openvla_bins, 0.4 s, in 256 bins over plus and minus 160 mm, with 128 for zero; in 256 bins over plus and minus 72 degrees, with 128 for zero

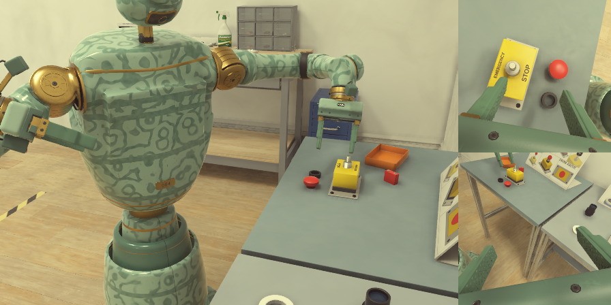R -248 -16 699, 85 32 41, 44 -2 -90, 110. L 277 -16 1083, -16 98 -9, -96 -13 24, 72. Base. Camera 1345, -2 -93 -38

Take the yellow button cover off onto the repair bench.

128 128 128 128 128 128 255 147 131 121 99 131 136 191 128 128 128
